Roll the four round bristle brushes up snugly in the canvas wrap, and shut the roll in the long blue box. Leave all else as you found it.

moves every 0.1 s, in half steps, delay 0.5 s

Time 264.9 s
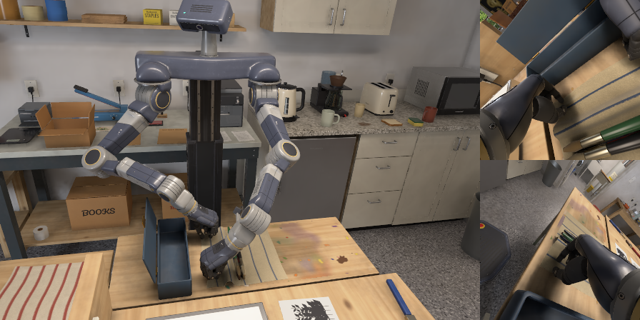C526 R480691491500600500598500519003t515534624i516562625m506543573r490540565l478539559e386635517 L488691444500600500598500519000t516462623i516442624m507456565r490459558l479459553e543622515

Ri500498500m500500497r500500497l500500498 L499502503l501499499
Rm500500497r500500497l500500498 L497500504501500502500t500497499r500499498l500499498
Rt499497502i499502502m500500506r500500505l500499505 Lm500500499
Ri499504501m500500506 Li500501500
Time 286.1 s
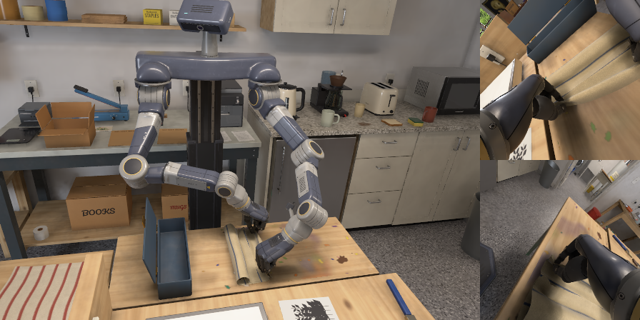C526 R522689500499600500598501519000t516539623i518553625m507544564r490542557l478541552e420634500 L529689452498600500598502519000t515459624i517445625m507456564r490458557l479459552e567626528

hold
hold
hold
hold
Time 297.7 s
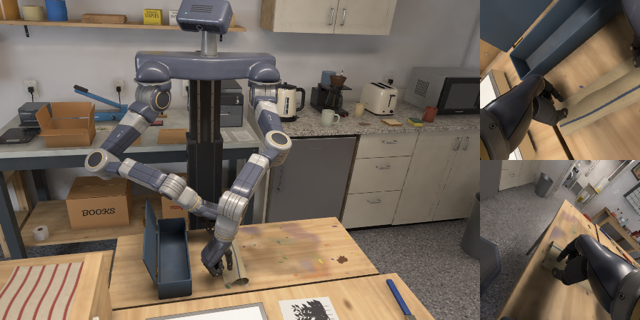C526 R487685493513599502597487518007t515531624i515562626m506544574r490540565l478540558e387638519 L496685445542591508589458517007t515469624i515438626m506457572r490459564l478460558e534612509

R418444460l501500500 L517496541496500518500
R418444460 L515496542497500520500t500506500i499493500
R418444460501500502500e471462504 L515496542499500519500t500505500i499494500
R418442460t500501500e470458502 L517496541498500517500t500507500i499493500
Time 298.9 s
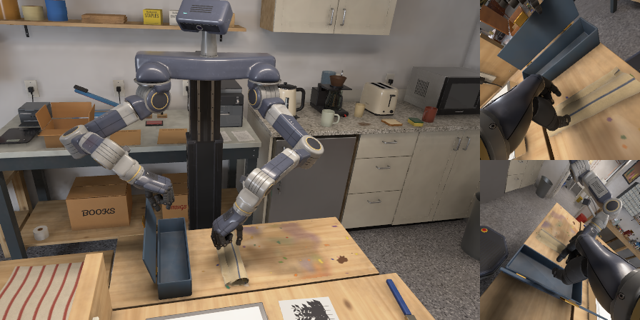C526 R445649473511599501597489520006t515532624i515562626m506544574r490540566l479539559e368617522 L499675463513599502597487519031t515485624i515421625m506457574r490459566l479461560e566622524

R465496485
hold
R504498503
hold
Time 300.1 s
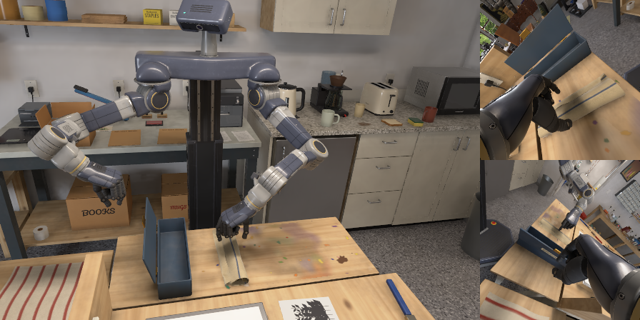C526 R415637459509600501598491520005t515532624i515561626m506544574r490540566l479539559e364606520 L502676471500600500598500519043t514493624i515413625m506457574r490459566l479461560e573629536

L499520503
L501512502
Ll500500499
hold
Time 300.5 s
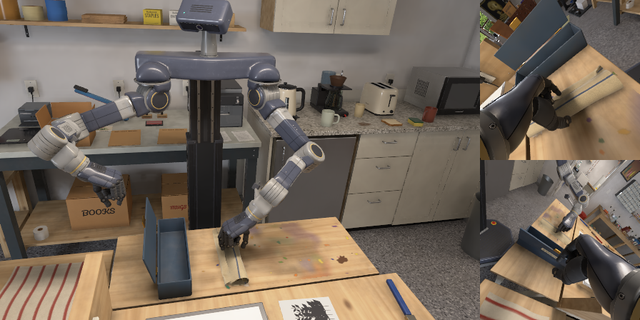C526 R416637459509600501598491520005t515532624i515561626m506544574r490540566l479539559e364606520 L503686472499600501598501519034t515486624i515419625m506457574r490460566l479461560e571633538

L502498504
Lt500499500
L501500502t500492500i500507500m500500499r500500499
L499502503t500497500i500503500
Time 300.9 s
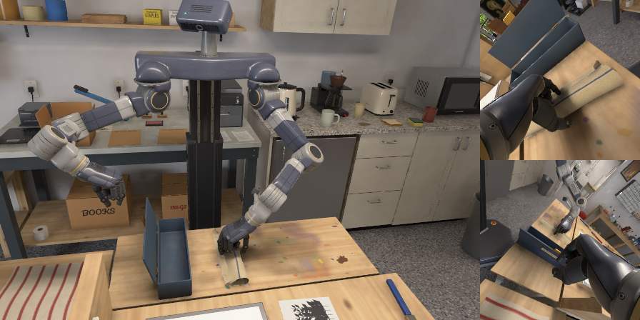C526 R415637459509600501598491520005t515532624i515561626m506544574r490540566l479539559e364606520 L503690471500600500598500519038t515490624i515417625m506457575r490460566l479461560e570634538

L498502501t500496500i500505500
L498500501t500494499i500507499
Lt501484498i501516498m500500497r500500498l501500498
Lt500498500i500504500m500500501r500500501l501500500
Lt500501500i500500501m500500501r500500501
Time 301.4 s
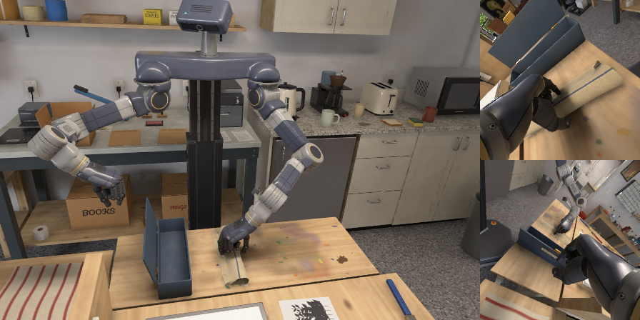C526 R416637459509600501598491520005t515532624i515561626m506544574r490540566l479539559e364606520 L503690472499600500598500519036t515488624i515418625m506457575r490460566l478461559e570634538

Lt501487498i502513498m500500501r499500500
Lt502473494i503527493m500500497r500500497l500500498
Lt503464489i505536487
Lt503464488m500500497r500500497l501500497
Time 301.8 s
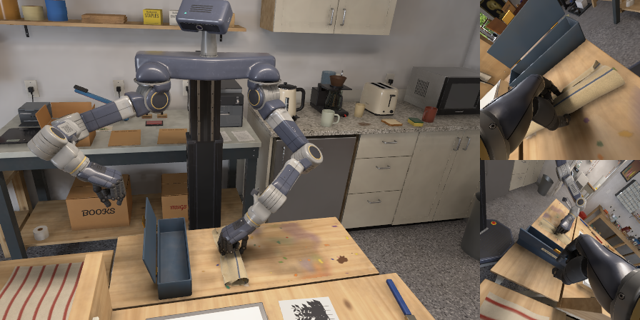C526 R415637459509600501598491520005t515532624i515561626m506544574r490540566l479539559e364606520 L502690471499600500598500519026t515482624i515425625m506457573r490460565l479461559e570634538

Li504535487m500500497r500500497l501499497
Lm500500497
Lt503472492i499529490m500500497r500500497l500500498
L502508504500502500500t503478495i496524493m500500497r500500497l500500498
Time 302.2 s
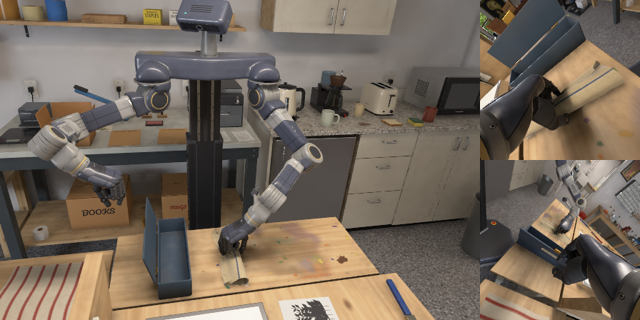C526 R415637459509600501598491520005t515532624i515561626m506544574r490540566l479539559e364606520 L502690471499600500598501519024t515481624i516427625m506457573r490460565l479461559e570634538

L505516504t503485497i496517495r500499498l500499498
Lm500499498l500499499
Lt503488497i500513496m500499500r499498500
Lt503487497i500514496l500500501
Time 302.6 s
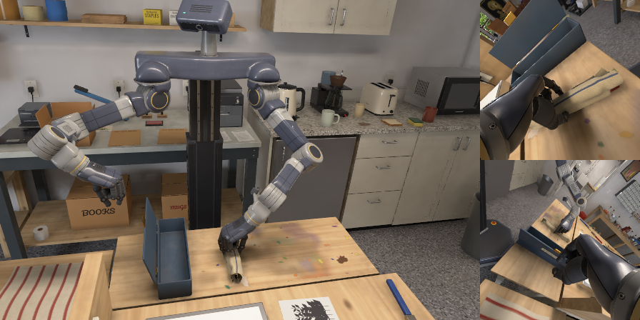C526 R415637459509600501598491520005t515532624i515561626m506544574r490540566l479539559e364606519 L502689471499600500598501519018t514475623i523429625m506457568r490460561l479460555e570633538

Lt503491499i500509498
Lt502493499i500507499m500500501r500500501
Lt502493499i500506499
Lt502494499i500504499m500500502r500500501l501500501
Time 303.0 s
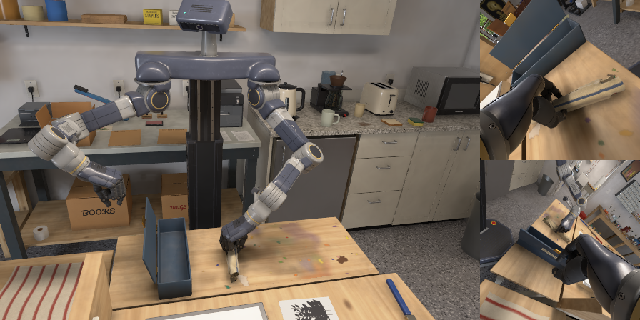C526 R416637459509600501598491520005t515532624i515561626m506544574r490540566l479539559e365606519 L503689471500600500598501518007t514469622i518437624m506456566r490459559l479459553e570633538

Lt502492499i501507499r500500501
Lt502491498i501508498
Lt501489497i501509497
Lt501487497i501511497
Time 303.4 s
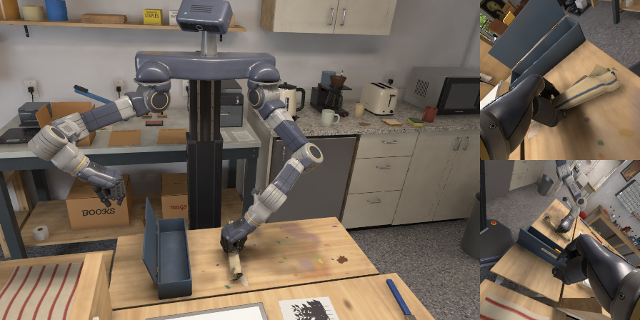C526 R416637459509600501598491520005t515532624i515561626m506544574r490540566l479539559e364606519 L503690471499600500598501518006t514469623i517440623m506456566r490458559l478459554e570634538

Lt502486496i502512496
Lt502485496i502513496
Lt502484495i502514495m500500499r500500499
Lt502483495i502515495
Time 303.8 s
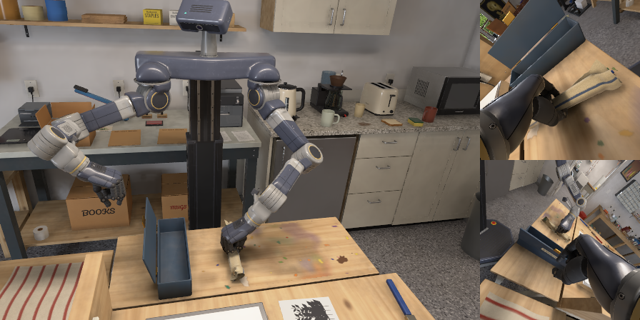C526 R415637459509600501598491520005t515532624i515561626m506544574r490540566l479539559e364606520 L503690471499600500598501518006t515469624i516440624m506456568r490458560l479459554e570634538

Lt502482494i503517494l500500499
Lt502481493m500500499
Lt502480493i503519493r500500499
Lt502479493i503520492
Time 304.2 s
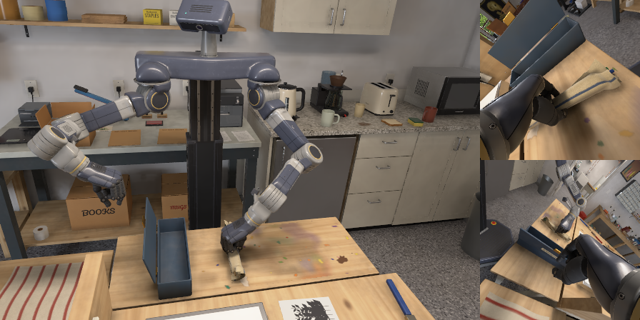C526 R415637459509600501598491520005t515532624i515561626m506544574r490540566l479539559e364606520 L502690471499600500598501518006t515468624i516440624m506456568r490458560l479459555e570634538

Lt502479492i504522491m500500499
Lt502477491i504523490r500499499l500500499
Lt502479492i503521491
Lt502481494i499519493
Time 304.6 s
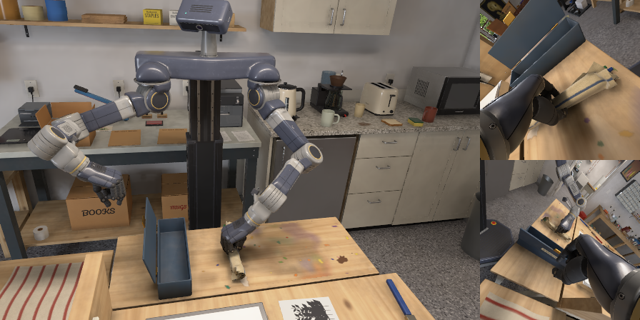C526 R415637459509600501598491520005t515532624i515561626m506544574r490540566l479539559e364606520 L502690471499600500598501518005t515468623i516440624m506456567r490459560l479459554e570634538

Lt503481493i499520492
Lt505479493i504520492
Lt505481494i503518493
Lt504484495i500515494
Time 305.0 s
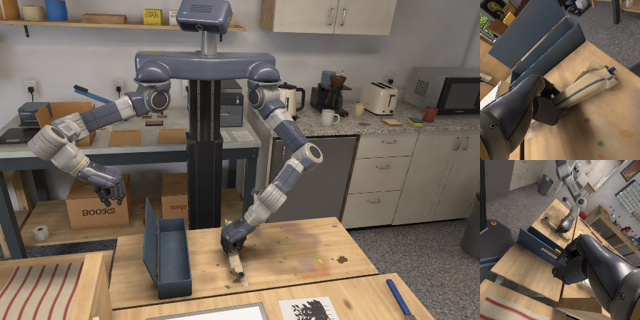C526 R415637459509600501598491520005t515532624i515561626m506544574r490540566l479539559e364606519 L502689471499600500598501519003t515466623i522441625m506456566r490458559l478459553e570634538

Lt505486496i500514495m500500501r500501501l501500501
Lt505487496i501512496
hold
Lt504488497i501511496m500500501r500500501l500500501
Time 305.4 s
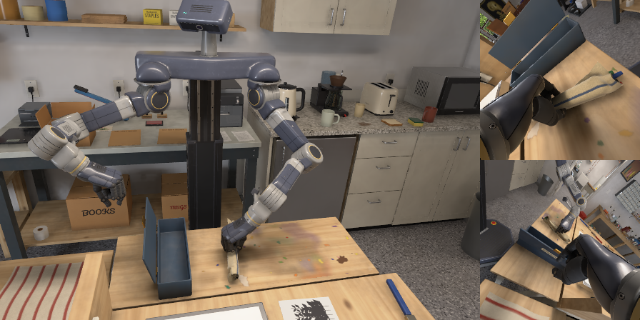C526 R416637459509600501598491520005t515532624i515561626m506544574r490540566l479539559e364606519 L503690471499600500598501518003t512467623i519442624m506456566r490458558l478459553e570634538

Lt504487497
Lm500500501
Lt504489498i501508498m500500501
Lt503493499i500504500m500500502r500500501l500501501
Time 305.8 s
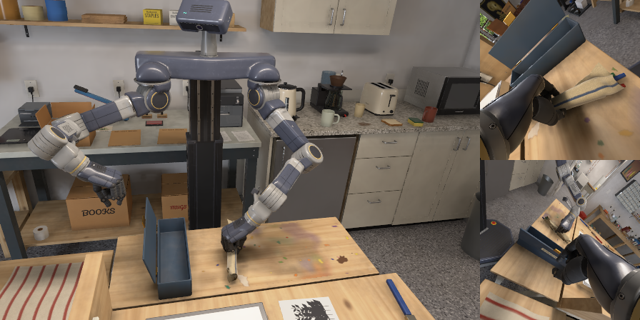C526 R416637459509600501598491520005t515532624i515561626m506544574r490540566l479539559e364606519 L503689471499600500598501518003t512467623i517442624m506456566r490458559l479459553e570634538

hold
Lt503492498i501505499m500500502r500501502l501501502
Lt503490498i501507498
Lt503488497i501508497
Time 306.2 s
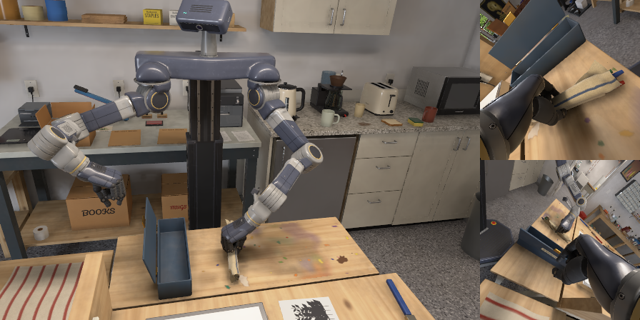C526 R415637459509600501598491520005t515532624i515561626m506544574r490540566l479539559e364606519 L502689471499600500598501518004t512468624i516442624m506456567r490458560l479459554e570634538

Lt503487496i501509497
Lt503486496i502510497r500500499l500499499
Lt503485496i502511497
Lt503484495i502512496m500500499
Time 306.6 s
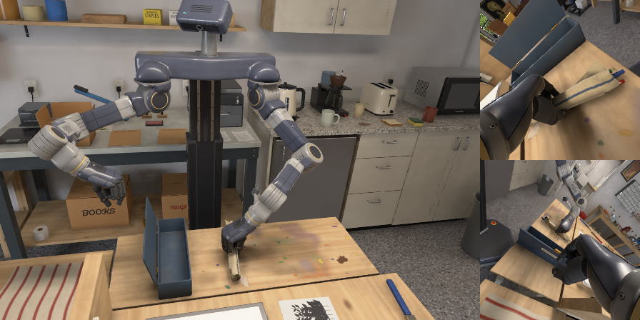C526 R415637459509600501598491520005t515532624i515561626m506544574r490540566l479539559e364606519 L503689471499600500598501518005t513469625i516442625m507456569r490459562l479461556e570634538

Lt503482495i502513496r500499499
Lt503481494i502513495l500500499
Lt503480494i502514495m500500499
Lt504479493i502515494r500500499
